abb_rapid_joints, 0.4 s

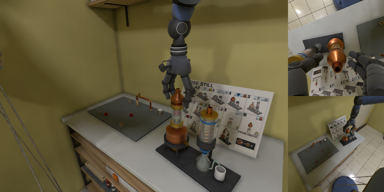R joints 80 70 -97 115 -75 -11 67, 613 -470 282, 5 1 -100, 40 92 3, 76, tips 0 -50 177, 15 48 178, -15 48 178. Torso joints 931. Base. Camera 102 -747 535, 68 62 -38, 65 -75 -5
MoveAbsJ [80.3,70.3,-96.7,114.9,-74.6,-11.4,66.9], vmax, fine, tool0;
g_MoveTo 76.1;
Set_thumb [0.0,-50.2,176.8];
Set_index [15.2,48.2,178.0];
Set_middle [-15.2,48.5,177.9];
Set_torso [930.6];
Set_base [0.0,0.0,0.0];

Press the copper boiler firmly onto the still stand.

MoveAbsJ [79.1,71.2,-97.4,121.1,-73.2,-24.0,74.4], vmax, fine, tool0;
g_MoveTo 81.3;
Set_thumb [0.0,-52.3,176.8];
Set_index [15.2,51.4,178.0];
Set_middle [-15.2,52.1,177.9];
